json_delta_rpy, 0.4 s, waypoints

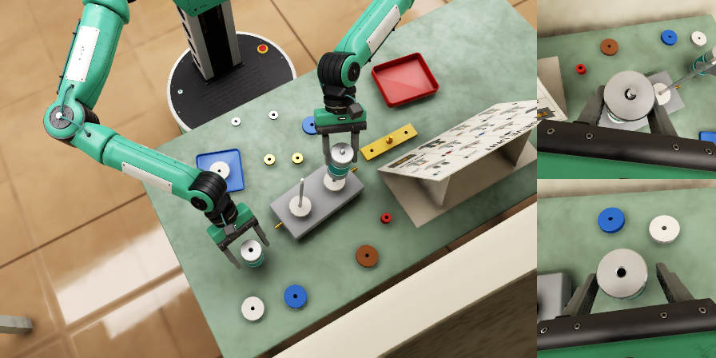R 806 -310 77, 66 10 -74, 14 -99 0, 78. L 750 -21 205, 61 -28 -74, -42 -91 0, 52. Base. Camera 1042 -342 1155, -33 15 -93, 51 86 -5

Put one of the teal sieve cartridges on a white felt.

{"right": {"position": {"x": 0.1, "y": 0.1, "z": -0.1}}, "left": {"position": {"x": 0.2, "y": 0.8, "z": -11.0}, "rotation": {"roll": 0.1, "pitch": -0.1, "yaw": 0.1}, "grip": 0.38}}
